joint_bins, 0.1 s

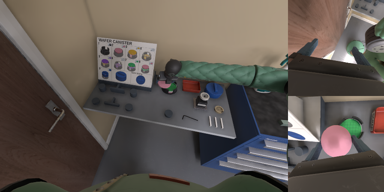R joints 69 48 -90 114 -133 70 -107, 747 -164 969, 42 6 -91, 2 -100 -5, 95. L joints 150 -6 31 141 33 90 -162, -9 452 1543, 47 19 -86, 0 -98 -22, 110. Torso joints 842. Base. Head -2 52. Camera 135 -5 1594, 62 -2 -79, -3 -100 0

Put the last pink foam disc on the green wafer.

128 129 128 122 133 127 122 220 128 128 128 128 128 128 128 255 128 128 128 128 128 128
